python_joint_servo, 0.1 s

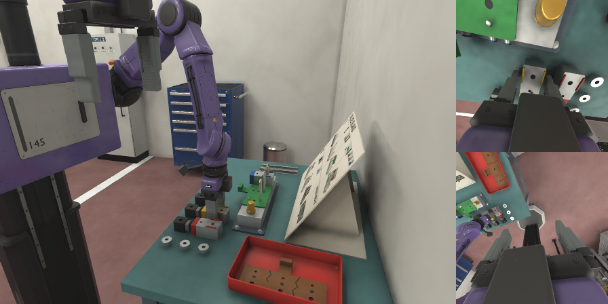R joints 145 23 60 83 99 117 -171, 478 -105 424, 0 0 -100, 0 -100 0, 94. L joints 135 5 7 119 -23 -20 44, 415 220 26, 0 0 -100, 18 -98 0, 54. Torso joints 798. Base. Camera 773 -366 468, -44 82 -35, 88 47 -2
right.servo_j([2.525, 0.409, 1.053, 1.441, 1.727, 2.045, -2.990])
right.gripper.move(0.094)
left.servo_j([2.349, 0.089, 0.119, 2.082, -0.404, -0.358, 0.768])
left.gripper.move(0.054)
torso.move(0.798)
base.move(0.000, 0.000, 0.000)

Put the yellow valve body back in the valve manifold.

left.gripper.move(0.047)
